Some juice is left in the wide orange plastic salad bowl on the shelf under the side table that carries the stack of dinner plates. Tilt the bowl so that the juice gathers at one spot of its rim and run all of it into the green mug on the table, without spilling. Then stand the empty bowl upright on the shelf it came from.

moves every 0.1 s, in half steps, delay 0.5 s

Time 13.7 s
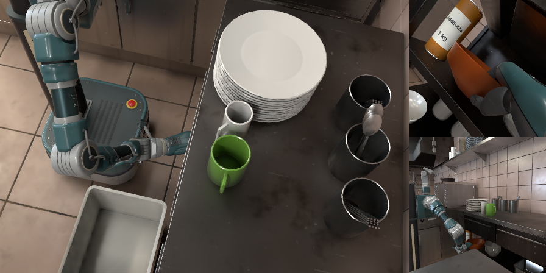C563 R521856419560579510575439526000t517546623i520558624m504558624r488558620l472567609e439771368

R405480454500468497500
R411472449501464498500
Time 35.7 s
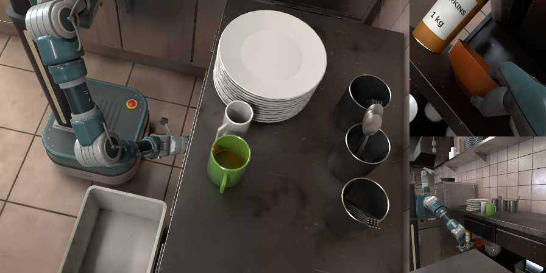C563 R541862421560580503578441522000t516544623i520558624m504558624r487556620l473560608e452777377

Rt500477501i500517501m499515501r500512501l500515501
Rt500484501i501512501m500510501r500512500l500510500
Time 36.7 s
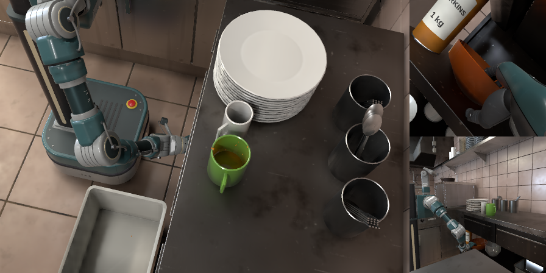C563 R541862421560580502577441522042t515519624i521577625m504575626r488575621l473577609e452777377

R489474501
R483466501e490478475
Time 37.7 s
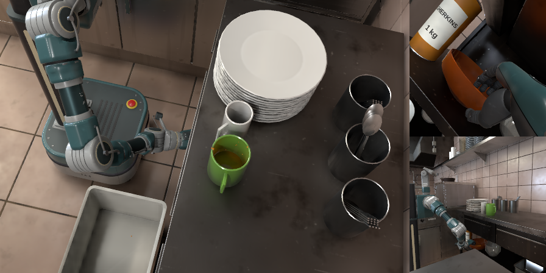C563 R535852420560580502578441522041t515519624i521575626m504575625r488575621l473577609e448771370

hold
R500500503
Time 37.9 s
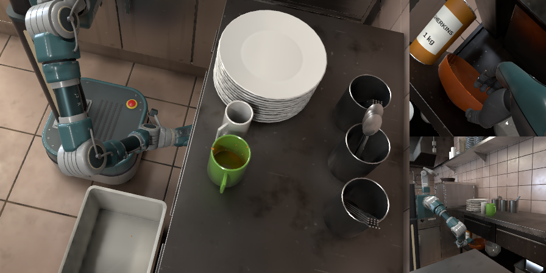C563 R531846420560580502578441522041t515519624i521575626m504575625r488575621l473577609e445768366

hold
R499498502
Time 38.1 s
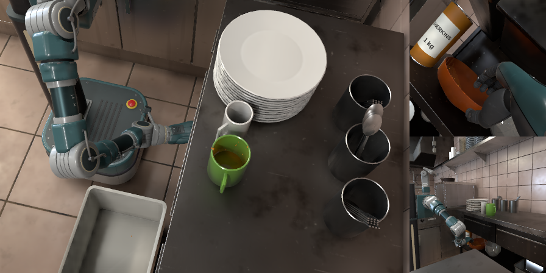C563 R525842420560580502578441522041t515519624i521575626m504575625r488575621l473577609e441765363

hold
R486496501t500494500i500505500m500505500r500506500l500505500
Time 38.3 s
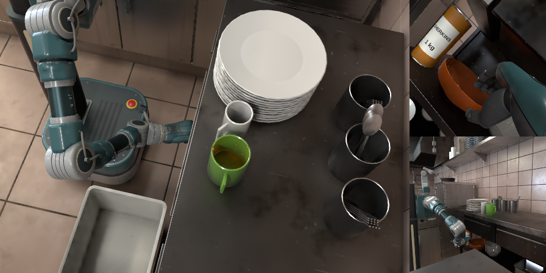C563 R523841420560580502578441522041t515519624i521575626m504575625r488575621l473577609e439763362

R463492500t500489500i500511500m500511500r500511500l500511500e486486488
R438490499t500484500i500516500m500515500r500516500l500515499
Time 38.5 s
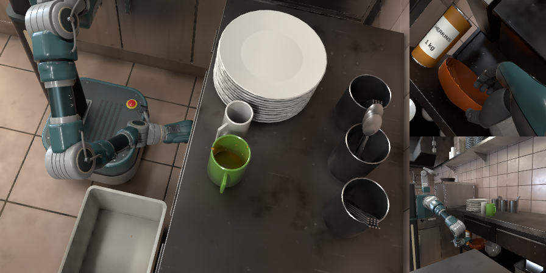C563 R523841420560580502578441522041t515519624i521575626m504575625r488575621l473577609e439763362

R422486498t500482500i500517500m500517500r500516500l500515497
R412486500t500482499i500514500m500518500r500518500l500513495
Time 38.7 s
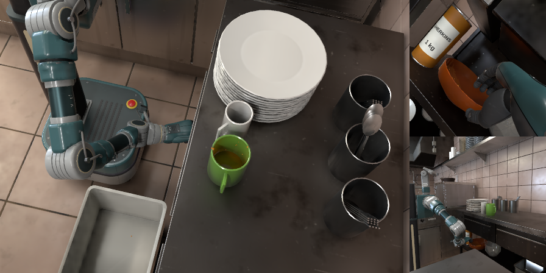C563 R523841420560580502578441522041t515519624i521575626m504575625r488575621l473577609e439763362

R411484499t500484499i500514499m500516500r500515500l500510495
R421486500i500510499r500510500l499508496
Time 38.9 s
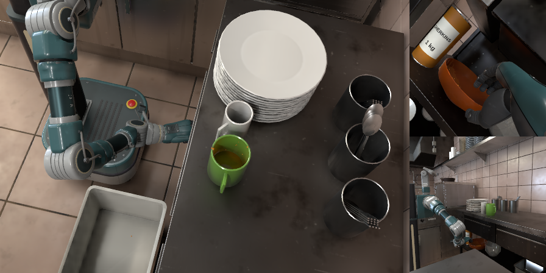C563 R521841420560580502578441522046t515516624i521578626m504578625r488578621l473580609e438763362

R438490499
R462494501
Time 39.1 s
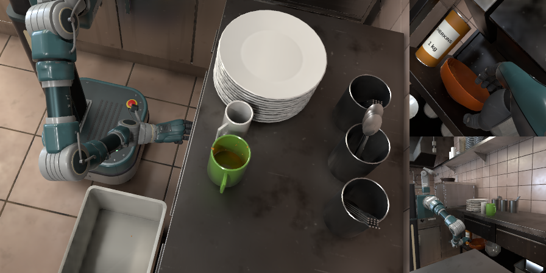C563 R514840420560580502578441522067t515506625i521588626m504588625r488589622l472591608e436761360

R483496501
hold
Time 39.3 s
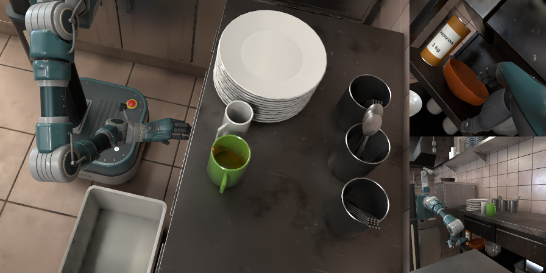C563 R505838419560580502578441522089t515495624i521598626m504599626r488600622l472599605e431759358

hold
hold
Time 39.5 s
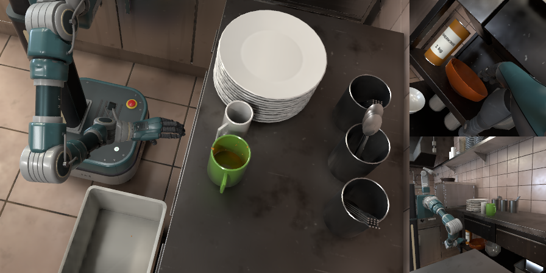C563 R496836419560580502578441522096t515488623i521606624m504606626r487606622l472603603e426756357

hold
hold
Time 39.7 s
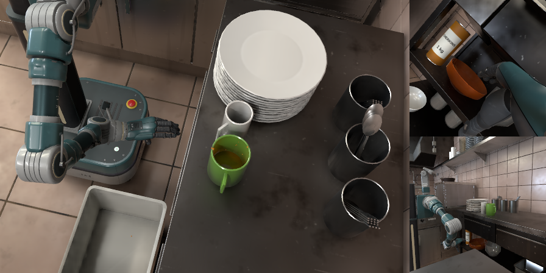C563 R493836419560580502578441522096t515487623i521605625m504606626r487607622l472605602e424755356

hold
hold
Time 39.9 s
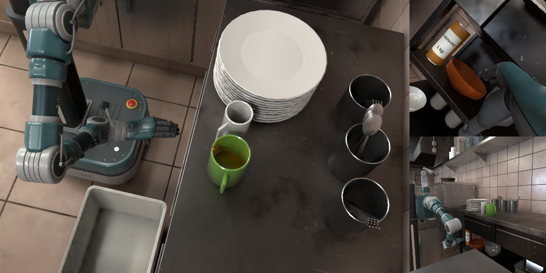C563 R493836419560580502578441522096t515487623i521605625m504606626r487607622l471605602e424755356

hold
hold
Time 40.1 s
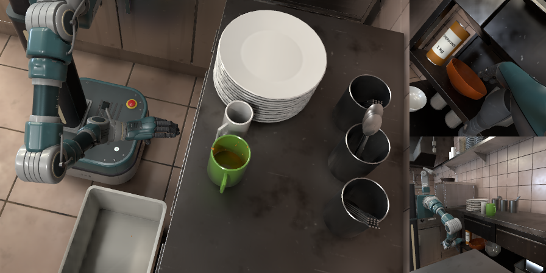C563 R493836419560580502578441522096t515487623i521605625m504606626r487607622l471605602e424755356

hold
hold
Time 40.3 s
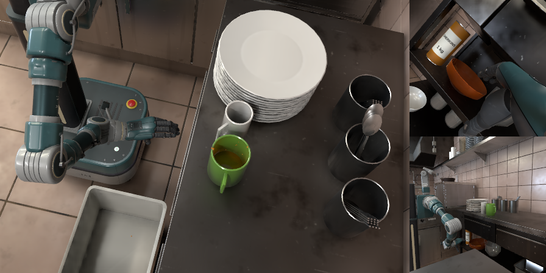C563 R493836419560580502578441522096t515487623i521605625m504606626r487607622l471605602e424755356

hold
hold
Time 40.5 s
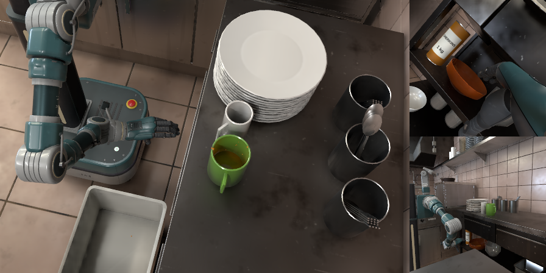C563 R493836419560580502578441522096t515487623i521605625m504606626r487607622l471605602e424755356

hold
hold
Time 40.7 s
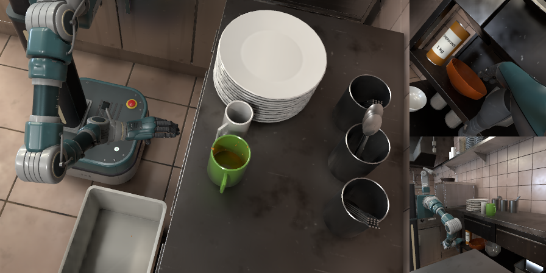C563 R493836419560580502578441522096t515487623i521605625m504606626r487607622l471605602e424755356

hold
hold
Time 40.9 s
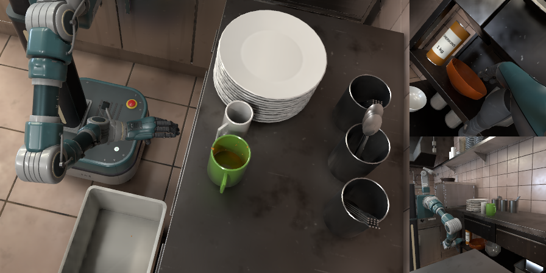C563 R493836419560580502578441522096t515487623i521605625m504606626r487607622l471605602e424755356

hold
hold
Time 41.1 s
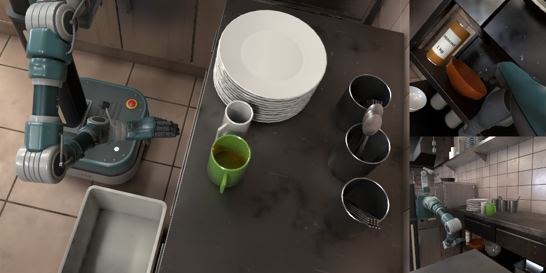C563 R493836419560580502578441522096t515487623i521605625m504606626r487607622l471605602e424755356

done
